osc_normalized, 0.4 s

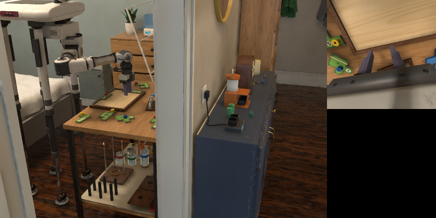R 646 -78 67, 0 0 -100, -1 100 0, 42. Base. Camera 1566 -1974 820, -32 87 -38, 94 34 -1

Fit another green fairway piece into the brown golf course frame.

[0.244, -0.354, -0.005, 0.000, 0.000, 0.000, 0.24, 0.000, 0.000, 0.000]
